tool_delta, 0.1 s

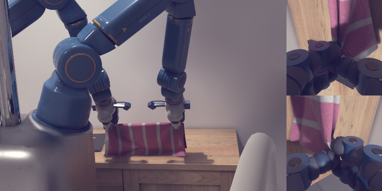R 98 363 1374, 9 77 63, 12 -64 76, 0, tips 0 -7 110, 17 7 113, -16 7 113. L -136 363 1408, 9 77 63, -12 64 -76, 0, tips 0 5 109, 17 -3 111, -19 -7 113. Camera 496, -1 19 98, 100 5 0

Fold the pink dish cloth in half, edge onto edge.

R499537492494500500500t500508493i499493495m501492494 L501463492506500500500t500492494i498506496m503509494
